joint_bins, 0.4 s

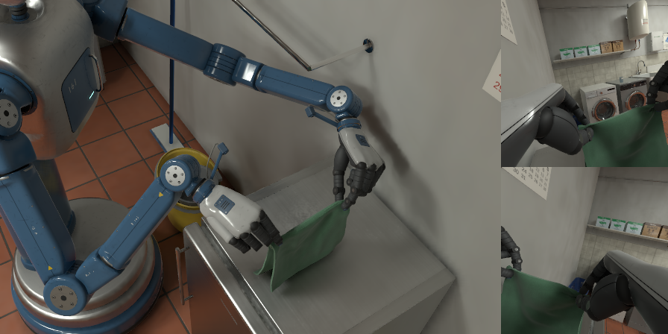R joints 28 27 -19 126 -10 -88 65, 787 -294 1068, 62 5 -78, 64 -60 47, 0, tips 23 58 174, 23 80 177, 10 64 89, -15 61 80, -31 59 73. L joints 67 8 -44 53 95 -53 -24, 943 -134 1064, -8 -64 -76, -63 62 -46, 0, tips 24 -57 174, 24 -80 176, 10 -64 89, -14 -61 79, -31 -60 72. Torso joints 364. Camera 846 -1044 2176, -11 65 -75, 98 22 4

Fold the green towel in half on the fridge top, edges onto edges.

129 130 128 130 122 137 129 0 128 128 128 128 128 128 128 128 128 128 128 128 128 128 128 128 125 136 126 136 129 118 0 128 128 128 128 128 128 128 128 128 128 128 128 128 128 128 128
